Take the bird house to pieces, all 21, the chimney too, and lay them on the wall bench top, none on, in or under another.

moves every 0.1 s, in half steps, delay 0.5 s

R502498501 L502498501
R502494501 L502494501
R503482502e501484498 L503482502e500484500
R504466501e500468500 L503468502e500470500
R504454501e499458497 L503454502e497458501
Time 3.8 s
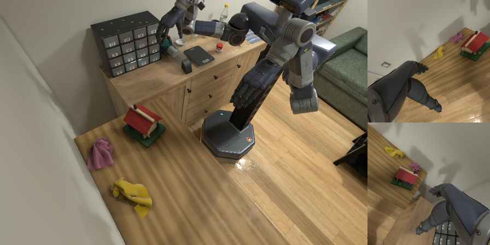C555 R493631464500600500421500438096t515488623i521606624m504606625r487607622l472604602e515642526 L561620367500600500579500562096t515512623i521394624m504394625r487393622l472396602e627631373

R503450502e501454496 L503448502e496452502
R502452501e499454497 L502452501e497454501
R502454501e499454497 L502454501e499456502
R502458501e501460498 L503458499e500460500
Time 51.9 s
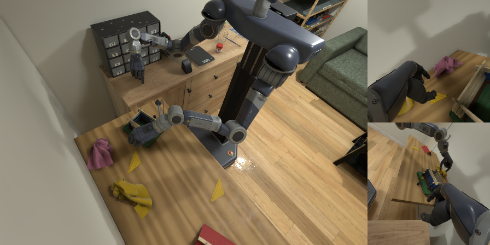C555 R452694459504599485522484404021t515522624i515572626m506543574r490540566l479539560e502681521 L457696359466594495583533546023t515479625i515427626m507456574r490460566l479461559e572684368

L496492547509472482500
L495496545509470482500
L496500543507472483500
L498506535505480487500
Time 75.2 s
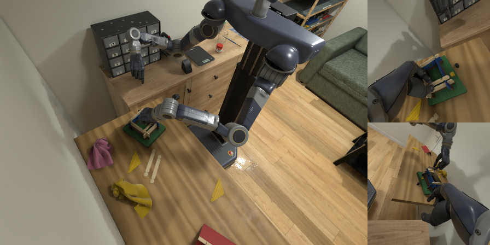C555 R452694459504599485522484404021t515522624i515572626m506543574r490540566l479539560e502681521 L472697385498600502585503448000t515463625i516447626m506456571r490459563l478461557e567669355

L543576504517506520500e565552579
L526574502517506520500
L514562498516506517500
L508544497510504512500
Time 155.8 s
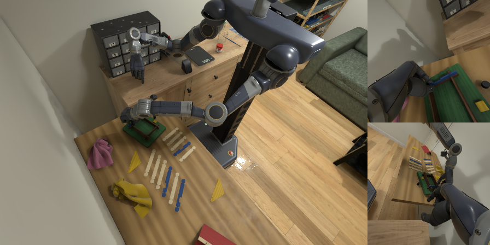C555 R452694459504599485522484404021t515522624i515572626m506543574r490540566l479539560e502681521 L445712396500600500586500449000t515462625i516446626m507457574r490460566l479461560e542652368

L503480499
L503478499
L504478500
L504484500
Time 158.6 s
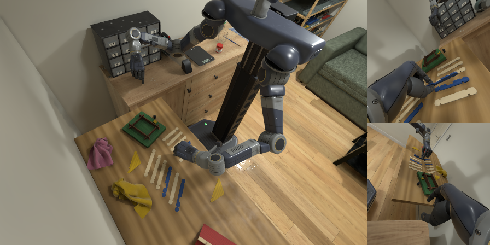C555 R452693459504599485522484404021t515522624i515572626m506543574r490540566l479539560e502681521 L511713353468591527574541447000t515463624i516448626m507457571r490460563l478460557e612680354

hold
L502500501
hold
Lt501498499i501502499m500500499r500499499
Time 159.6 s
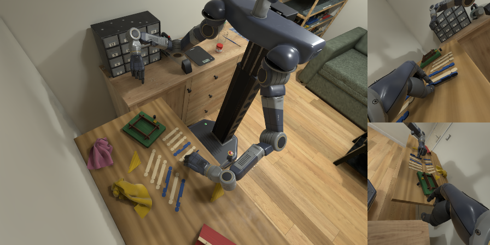C555 R452694459504599485522484404021t515522624i515572626m506543574r490540566l479539560e502681521 L521721347462586533569550448000t515463624i516448626m507457571r490460563l478460557e616683359

Lt500507500m500500502r500500502
Lt500506500i499491500l500500501
Lt500505500m499500502r500500502l500500501
Lt500505501
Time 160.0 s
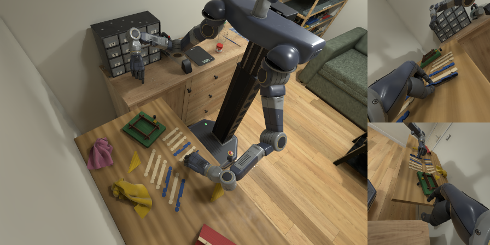C555 R452694459504599485522484404021t515522624i515572626m506543574r490540566l479539560e502681521 L521721347462587533569550448000t515465624i517446626m507457571r490460563l478460557e617683359

Lt500506501
Ll501501501
L503500499t500506501
L506498497t500507501
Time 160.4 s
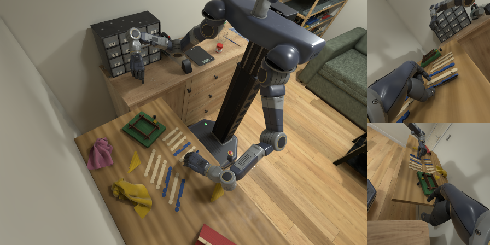C555 R452694459504599485522484404021t515522624i515572626m506543574r490540566l479539560e502681521 L521721347462587533569550448011t515471624i515433626m507457573r490460565l478460558e617683359

L509496496
L512494495t499506501
L513486493
L510480494500498500500
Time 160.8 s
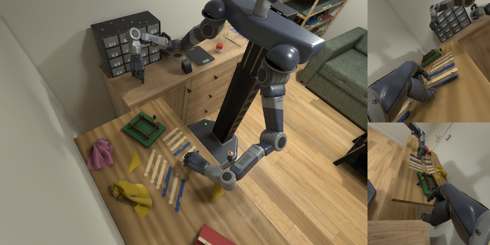C555 R452694459504599485522484404021t515522624i515572626m506543574r490540566l479539560e502681521 L521721347462587533569550448012t515472624i515433626m506457574r490460566l478460559e617683359

L492480507500486496500t500497500
L469484520501472489500t500496499
L456486529502466488500t500496499e510512519
L452484531502466488500
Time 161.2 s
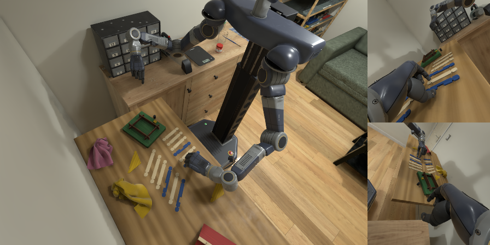C555 R452694459504599485522484404021t515522624i515572626m506543574r490540566l479539560e502681521 L522720346463587533569550448017t515476625i515433626m506457574r490460566l479461559e617683359

L451484533501466489500t500499500
L449486532499464488500
L449488532501464489500
L452488531501466489500
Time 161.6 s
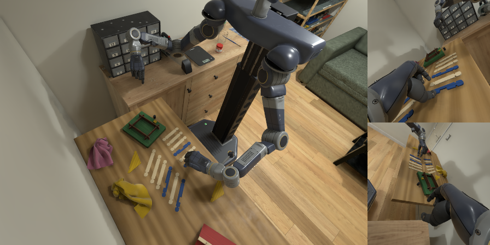C555 R452693459504599485522484404021t515522624i515572626m506543574r490540566l479539560e502681521 L520717346463588529577547456017t515476625i515433626m506457574r490460566l479461559e620684361

L451488533502466488500
L449488532501464489500
L449490532501464489500
L450490530501464489500
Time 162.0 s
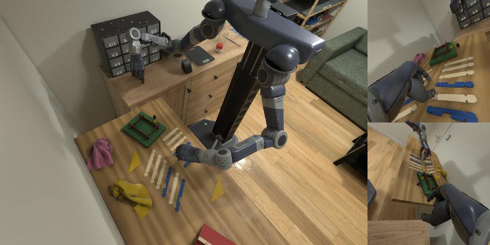C555 R452694459504599485522484404021t515522624i515572626m506543574r490540566l479539560e501681521 L509714353465592520590539479015t515474624i515433626m506457574r490460566l479461559e620686364

L449492530500464487500
L449494530500464487500
L451494529501464489500
L451492529501464489500e415482494
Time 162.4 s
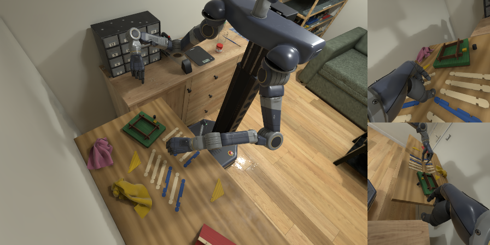C555 R452694459504599485522484404021t515522624i515572626m506543574r490540566l479539560e501681521 L498712360469594513595531504014t515474624i515433626m506457574r490460566l479461559e613687363

L449492530499464488500
L449492530499464488500
L449492530502466488500
L449492530502466488500
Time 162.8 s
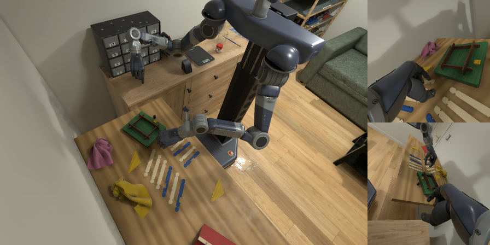C555 R452694459504599485522484404021t515522624i515572626m506543574r490540566l479539560e502681521 L486710366476597507593521529014t515474624i515433626m506457574r490460566l479461559e598689364

L450494530501466489500
L450494530501466489500
L449496528501464489500
L452500527501466489500
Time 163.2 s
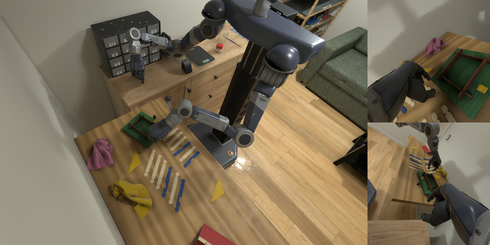C555 R452694459504599485522484404021t515522624i515572626m506543574r490540566l479539560e502681521 L475709372484599502584513554014t515474624i515433626m506457574r490460566l479461559e578684364

L464502522500476491500
L476502515500486496500
L492502507
hold
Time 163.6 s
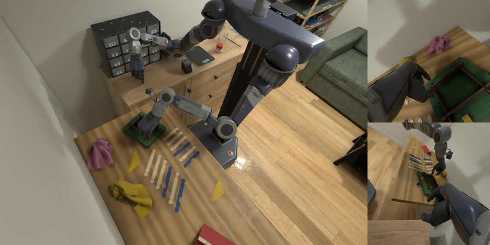C555 R452694459504599485522484404021t515522624i515572626m506543574r490540566l479539560e502681521 L463708379493600500567504574014t515474624i515433626m506457574r490460566l479461559e557675370

hold
hold
L501508498t500496500i500506500
L501516498t500495500i500507500
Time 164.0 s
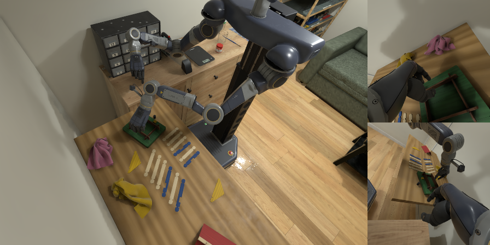C555 R452694459504599485522484404021t515522624i515572626m506543574r490540566l479539560e502681521 L454708384500600500552500585014t515474624i515433626m506457574r490460566l479461559e543666381

L503518499i501507499
L503518499t500496500i501507499
L503514499t500496500i501506500
L504510500t500496500
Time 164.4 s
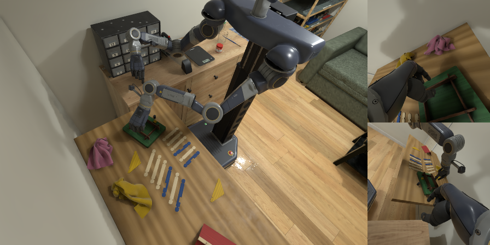C555 R452694459504599485522484404021t515522624i515572626m506543574r490540566l479539560e502681521 L454709384500600500552500586014t515474624i515433626m506457574r490460566l479461559e543666381

L504504500t500496500i500505500
Lt500496500i501506499
Lt500496500
Lt500495500i500502500
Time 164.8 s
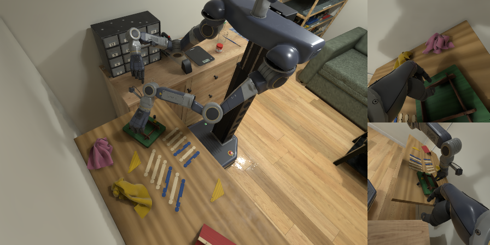C555 R452694459504599485522484404021t515522624i515572626m506543574r490540566l479539560e502681521 L454713384500600500552500585006t515469624i516440625m506457574r490460566l479461559e543667382

Lt500497499i500503499
Lm500500498r500499498l500500499
L503494499t500499499m501500497l500500498
L503490499r500500497e496490495
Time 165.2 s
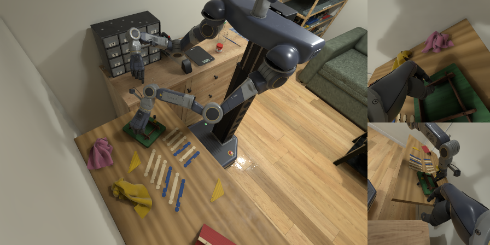C555 R452694459504599485522484404021t515522624i515572626m506543574r490540566l479539560e502681521 L454714384500600500552500585000t515464624i516446626m506457574r490460566l479461559e544667382

L503486499
L503482499
L504478500
L503478499
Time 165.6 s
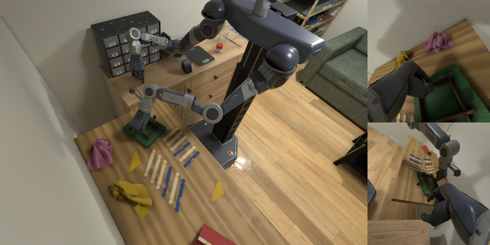C555 R452694459504599485522484404021t515522624i515572626m506543574r490540566l479539560e502681521 L454714384500600500552500585000t515463625i516447626m506457574r490460566l479461559e544667382

L503486499
hold
hold
L512498486497512505500
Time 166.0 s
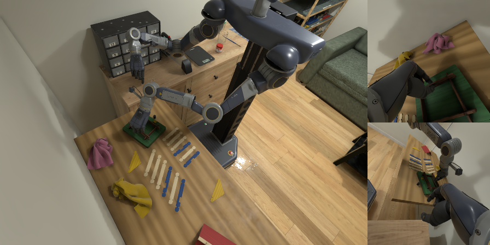C555 R452694459504599485522484404021t515522624i515572626m506543574r490540566l479539560e502681521 L454711384500600500552500585000t515464624i516448625m507457571r490460563l479461557e543666381

L524498472494524511500
L540498453495528513500
L554496436495528513500
L563498422495528513500e601546440
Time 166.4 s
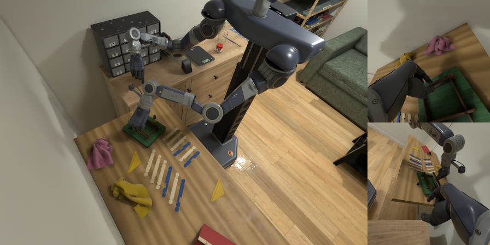C555 R452694459504599485522484404021t515522624i515572626m506543574r490540566l479539560e502681521 L454709384500600500552500585000t515464624i516448625m507457571r490460563l479461557e543665381

L567500415495528513500e611542447
L569502412496528512500e613540464
L569502412496528512500e612534480
L569504412495528513500e609526489
